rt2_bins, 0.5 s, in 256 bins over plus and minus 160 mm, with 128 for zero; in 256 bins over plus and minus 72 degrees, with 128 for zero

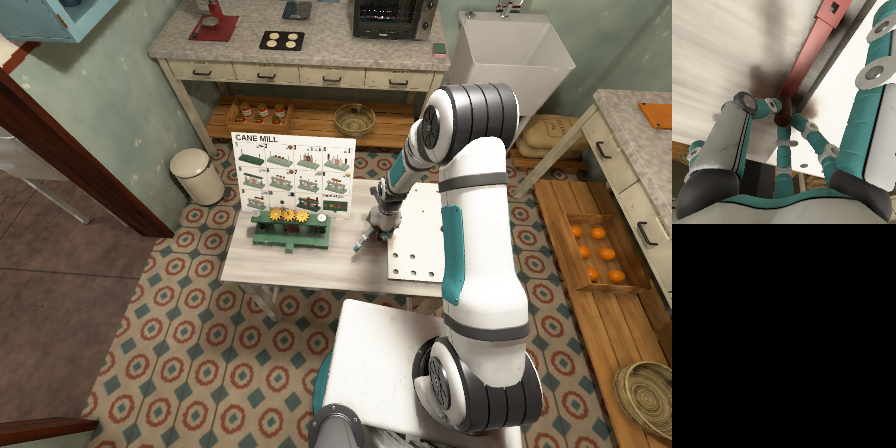R 509 142 36, 0 0 -100, -37 -93 0, 17, tips 0 -19 146, 111 -36 131, 9 12 146, -9 12 146, -112 -36 130. Base. Camera 8 202 926, 49 10 -87, 20 -98 0

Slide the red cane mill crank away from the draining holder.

0 121 127 128 128 128 141 253 128 130 127 122 130 132 127 127 128 128 127 128 135 130 133 128 128 128
